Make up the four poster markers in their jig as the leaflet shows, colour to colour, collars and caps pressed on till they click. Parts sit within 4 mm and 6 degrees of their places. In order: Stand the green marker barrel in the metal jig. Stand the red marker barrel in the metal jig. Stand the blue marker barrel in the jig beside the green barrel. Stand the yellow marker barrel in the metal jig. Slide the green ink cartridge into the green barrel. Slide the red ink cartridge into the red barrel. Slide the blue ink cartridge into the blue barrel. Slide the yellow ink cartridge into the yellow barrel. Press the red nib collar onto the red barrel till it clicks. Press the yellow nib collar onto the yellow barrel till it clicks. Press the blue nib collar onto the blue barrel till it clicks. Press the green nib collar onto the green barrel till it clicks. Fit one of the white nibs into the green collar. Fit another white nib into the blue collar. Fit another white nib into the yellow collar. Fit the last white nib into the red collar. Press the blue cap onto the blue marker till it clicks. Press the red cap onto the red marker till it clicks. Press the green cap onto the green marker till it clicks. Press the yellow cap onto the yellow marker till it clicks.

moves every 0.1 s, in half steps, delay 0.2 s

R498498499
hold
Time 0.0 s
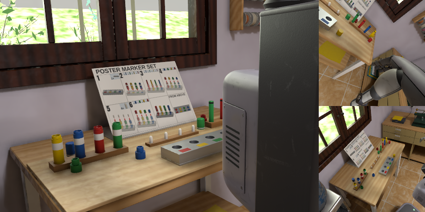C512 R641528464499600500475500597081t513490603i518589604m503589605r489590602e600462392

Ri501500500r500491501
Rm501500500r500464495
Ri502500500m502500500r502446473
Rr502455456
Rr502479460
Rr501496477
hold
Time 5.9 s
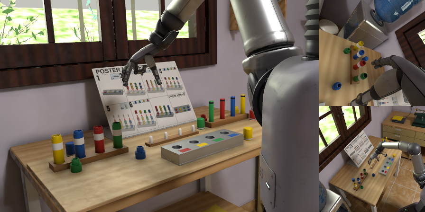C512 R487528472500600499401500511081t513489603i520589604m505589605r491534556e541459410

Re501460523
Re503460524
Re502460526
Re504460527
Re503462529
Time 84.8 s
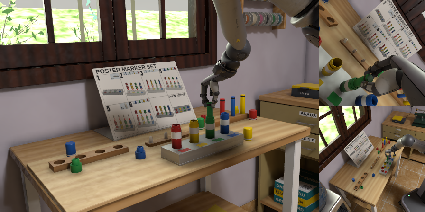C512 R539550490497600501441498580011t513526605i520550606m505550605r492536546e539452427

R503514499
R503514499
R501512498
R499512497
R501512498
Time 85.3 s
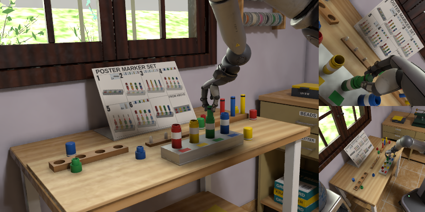C512 R540554490497600501441498580011t514526605i520550606m505550605r492536546e538454429

R501512498
R499512497
R499512497t501517494m500494498
R499510497
hold
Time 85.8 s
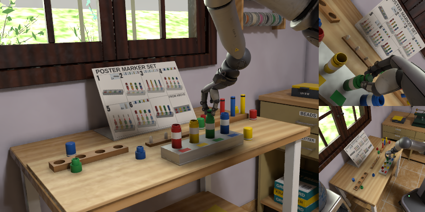C512 R539556490497600501441498580011t514526605i520550606m505550605r492536546e536457430

R501498498
R501498498
hold
hold
hold
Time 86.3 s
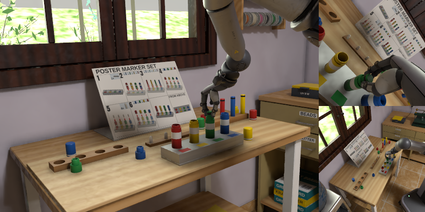C512 R539558490497600501441497580011t513526604i520550606m506550605r492536546e535458430

hold
Rt502514496i498491497m500495498
Rt501506499i499496499m500498499
Rt500499500i500501500m500501500
Rt500498500i500502500m500502500
Rt500497500i500503500m500503500
Rt500497500i500504500m500504500
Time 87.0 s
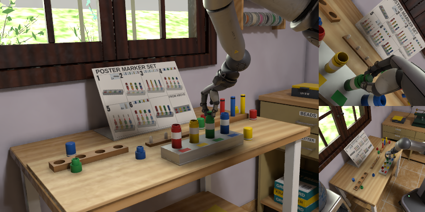C512 R539558490497600501441498580013t513525605i520550606m506550605r492536546e535458430

Rt500491500i500511500m500512500r500499503
Rt500493500r500498505
Rt500495500m500507500r500498507
hold
Rr500500504
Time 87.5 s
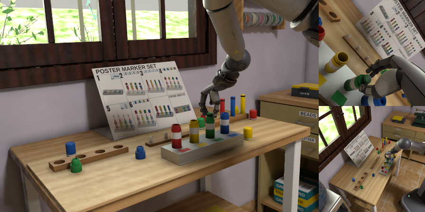C512 R539558490497600501441498580031t512517605i520560606m506561605r492535549e535458430

hold
hold
Rr500500501
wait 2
R501484498m500501500
R500468500
R503448504
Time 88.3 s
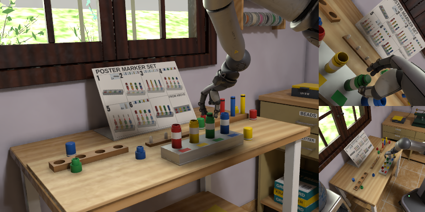C512 R539558490497600501441498580035t512515605i520563606m506563605r492534555e535458430

R507440513500502500500
R517450541500504500500
R526468570500506500500e535472559
R535486593498506499500
R539496602499508497500
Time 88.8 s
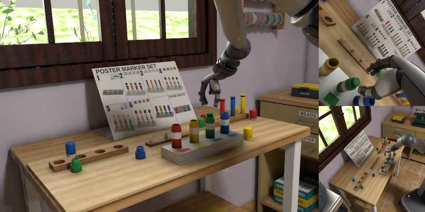C512 R540548493497600501441498581035t512515605i520563606m506564605r492534555e541450429

R540500605501508498500
R538500604501508498500
R537500601501508498500
R537500601501508498500
R538502599501508498500
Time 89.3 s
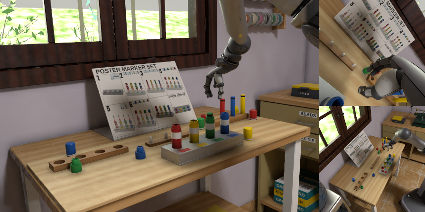C512 R547547515498600500446499584035t512515605i520563606m506564605r492534555e547450448

R539504597503508499500
R539502595502508501500
R540500596500508500500
R539502595501508498500
R536504591501508498500
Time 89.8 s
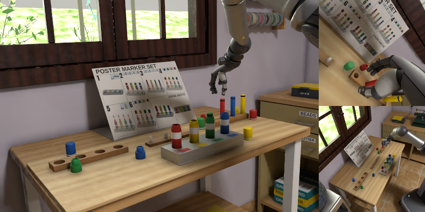C512 R555548537499600500451499587035t512515605i520563606m506564605r492534555e554456464

R531508584
R524512571502504501500
R516522551
R508530531
R503532515
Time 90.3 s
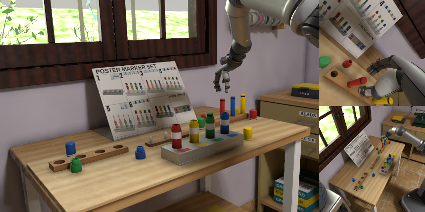C512 R562550557499600500455500589035t512515605i520563606m506564605r492534555e561467476

R500526504
R498516499
hold
hold
hold
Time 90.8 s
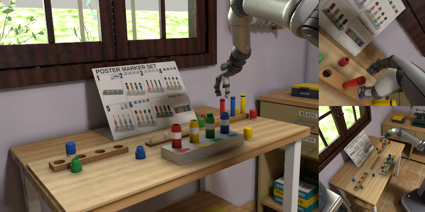C512 R563556561499600500455500590035t512515605i520563606m506564605r492534555e564472480

R499508497t500502500i500498500m500498500
R497520496
R496526498
R498524499
R500514500
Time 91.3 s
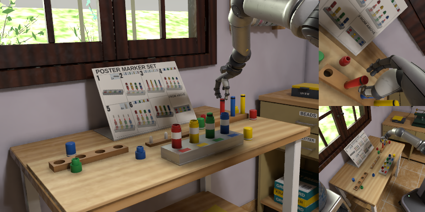C512 R563558561499600500455499589032t512517605i520562606m506562605r492534555e565473480

R500506500501500498500
hold
hold
hold
Rt500505500i500494500m500495500
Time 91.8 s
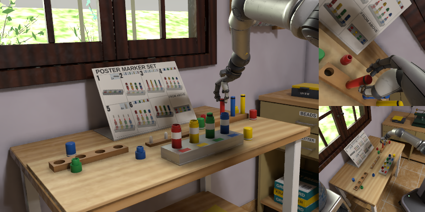C512 R563561561500600500455499590032t512517605i520561606m506562605r492534555e566475481

Rt500506500i500493500
Ri500493500m500494500
Rt500506500i500492500m500494500
Rt500505500i500493500m500494500
Rt500505500i500492500m500494500
Rt500501500i499497499m500494500
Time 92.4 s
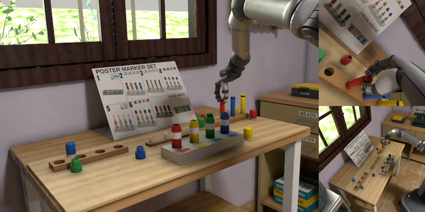C512 R563561561500600500455499590020t513523605i520554606m506556606r492534555e566475481

Rm500496499
Rt501510497i499494497
Rt502517495i499491497m499496497r500500498
Ri499492498
Rr500500497
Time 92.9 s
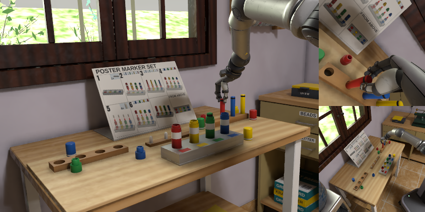C512 R563561561500600501455499590014t512523606i520550606m506550606r492534555e566475481

Rt502514496
R502492496i498491497m500495498r500500498
R501484498
R499472497r500500498
R499460497
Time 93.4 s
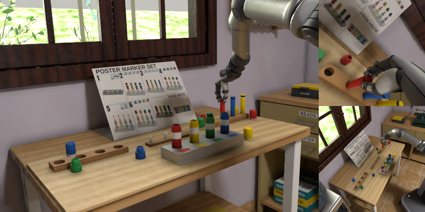C512 R563561561500600500456499590012t512525605i521549606m505551605r492534552e566475481

R499444497
R502430496t503514496r500500498
R500414496e480470478
R500404496e477468475
R494400486r500501498e476462467
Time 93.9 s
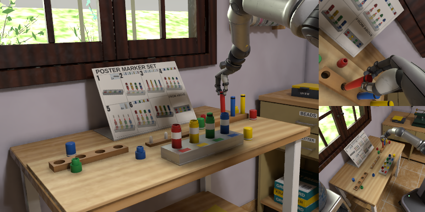C512 R563554561500600501455499590012t511525605i521549606m505551605r492534550e564470479

R487404468498498499500e477454458
R476418447498494499500e471448447
R464438427500490500500t503515496i497491497r500501499e467446438
R453462417500488500500t503516495i497490496m500494497e465450434
R446482413500488500500t504518494i497489496m500493497r500501500e466458435
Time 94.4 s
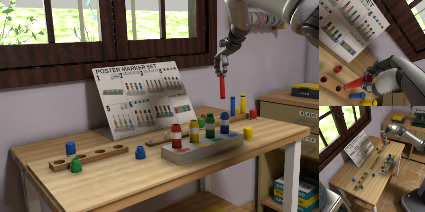C512 R562534558500600500455500589012t512525605i521549606m505551605r492535547e558461470

R443494411500488500500e469466434
R445498410498488499500e472468433
R447496411498486499500e476472433
R449494412498486499500e479474433
R449494412499486502500e482476432
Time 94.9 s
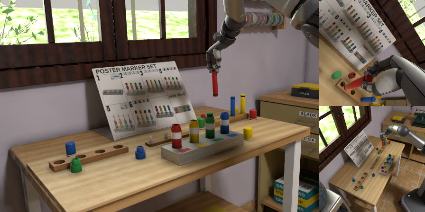C512 R550528539500600501447499585011t512526605i521549606m506550605r492536547e551451455

R450494411499488502500
R448496410500488500500
R446498409500488500500
R446498409498488499500
R449498408498488499500e491492423
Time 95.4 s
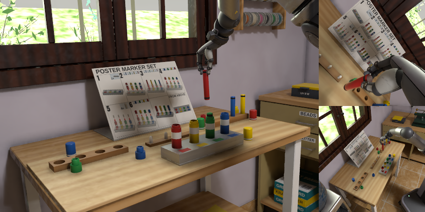C512 R539527520500600500439499579011t512526605i521549606m506550605r492536547e547445440

R450498406500486500500e492496421
R450498406500486500500e494498420
R447498407499486502500e499500420
R445496406497488501500e508498421
R446496409500488500500e524486433
